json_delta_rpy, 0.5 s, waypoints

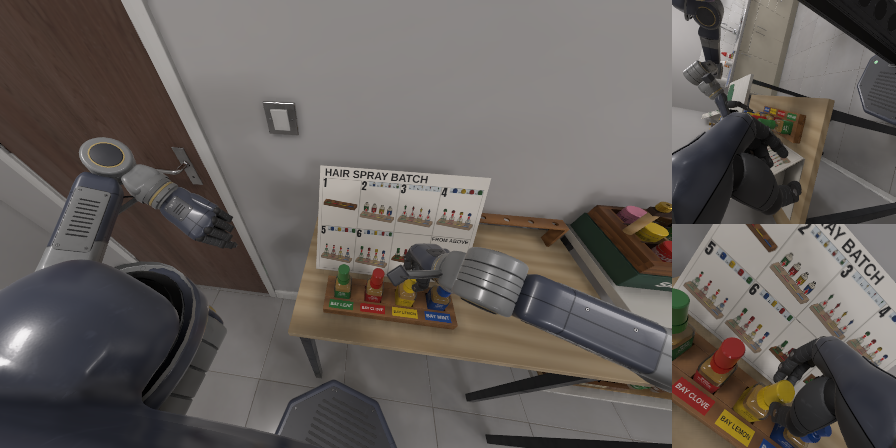R 403 -33 130, 0 0 -100, 92 39 0, 21, tips 14 28 124, 23 64 125, 5 64 124, -10 43 56, -22 42 51. L 301 391 186, 40 -20 -90, 33 94 -6, 19, tips 15 -24 124, 15 -71 126, 7 -44 74, -10 -41 66, -22 -39 60. Base. Camera 104 32 593, 62 26 -74, 39 -92 0

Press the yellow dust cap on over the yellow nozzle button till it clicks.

{"right": {"position": {"x": 2.2, "y": -5.4, "z": 22.6}, "rotation": {"roll": -0.1, "pitch": 0.1, "yaw": 0.0}, "grip": 0.44, "thumb": {"thumb_x": 0.9, "thumb_y": -10.7, "thumb_z": 0.0}, "index": {"index_x": 0.0, "index_y": 10.7, "index_z": -0.1}, "middle": {"middle_x": 0.8, "middle_y": 11.0, "middle_z": 1.0}, "ring": {"ring_x": 0.0, "ring_y": -1.0, "ring_z": 3.0}, "little": {"little_x": 1.0, "little_y": -2.0, "little_z": 5.0}}, "left": {"position": {"x": 0.2, "y": 0.5, "z": 0.2}, "thumb": {"thumb_x": 0.1, "thumb_y": 0.1, "thumb_z": 0.0}, "index": {"index_x": -0.1, "index_y": 0.3, "index_z": 0.0}, "middle": {"middle_x": 0.0, "middle_y": -0.1, "middle_z": 0.2}, "ring": {"ring_x": 0.0, "ring_y": -0.1, "ring_z": -0.6}, "little": {"little_x": 0.7, "little_y": 0.1, "little_z": -0.8}}, "base": {"forward": 0.2, "left": -0.1, "turn_left": 0.0}}
